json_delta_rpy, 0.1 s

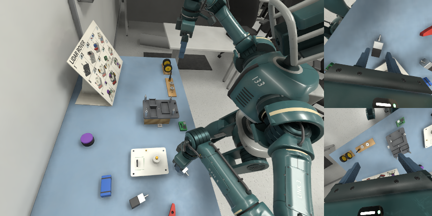R 402 -110 333, 0 0 -100, 0 100 0, 110. L 315 286 54, 0 0 -100, 63 78 0, 46. Base. Camera 436 550 675, 0 -66 -75, -98 -14 12

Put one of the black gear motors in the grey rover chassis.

{"left": {"position": {"x": -1.4, "y": -1.6, "z": -9.1}, "rotation": {"roll": 0.0, "pitch": 0.0, "yaw": -0.5}}}
